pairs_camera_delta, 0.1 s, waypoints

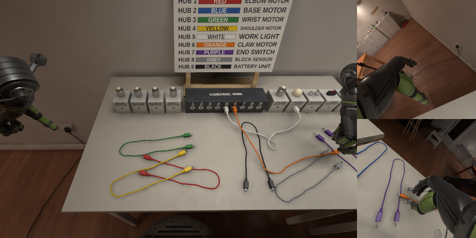R 529 79 549, 3 61 79, 10 78 -61, 23, tips 15 28 124, 24 65 125, 6 66 125, -10 40 66, -22 39 60. L -426 24 493, 0 59 81, 100 1 -1, 96, tips 15 12 123, 23 -106 124, 6 -106 125, -10 -40 66, -21 -39 60. Base. Head 0 52. Camera 551, 0 -62 -79

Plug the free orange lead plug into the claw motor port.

R: position x=-1 y=+2 z=+3 rotation rx=+0.1 ry=-0.2 rz=-0.3 grip=+1 thumb thumb_x=+0 thumb_y=-1 thumb_z=+1 index index_x=+0 index_y=+0 index_z=+0 middle middle_x=+0 middle_y=+0 middle_z=+0 little little_x=+0 little_y=+0 little_z=+0 | L: position x=-1 y=+0 z=+0 rotation rx=+0.1 ry=+0.3 rz=-0.3 thumb thumb_x=+0 thumb_y=+0 thumb_z=+0 index index_x=+0 index_y=+0 index_z=+0 ring ring_x=+0 ring_y=+0 ring_z=+0 little little_x=+0 little_y=+0 little_z=+0 | base forward=+0 left=+0 turn_left=+0.0 | head pan=-0.3 tilt=-0.1
